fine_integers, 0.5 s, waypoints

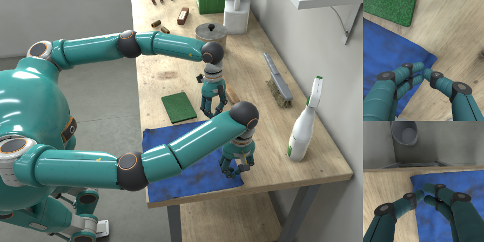R 669 -267 950, 0 0 -100, -100 -2 0, 0, tips 0 -7 143, 12 7 145, -12 8 145. L 662 -20 950, 4 -16 -99, 90 44 -3, 0, tips 0 7 144, 12 -7 145, -12 -7 145. Camera 456 -804 1743, 8 70 -71, 99 -14 -3
66924,-26741,95006,22409,-21980,-67,0,0,-729,14342,1151,716,14489,-1151,790,14508,66216,-1952,95013,15934,25597,-1686,0,0,701,14381,1151,-687,14527,-1151,-671,14529

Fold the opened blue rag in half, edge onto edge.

68355,-26863,92939,22433,-21942,-66,2956,0,-2363,14592,1152,2297,14700,-1152,2275,14709,67178,-1810,93072,16007,25699,-1451,2960,0,2409,14468,1152,-2300,14624,-1152,-2288,14628
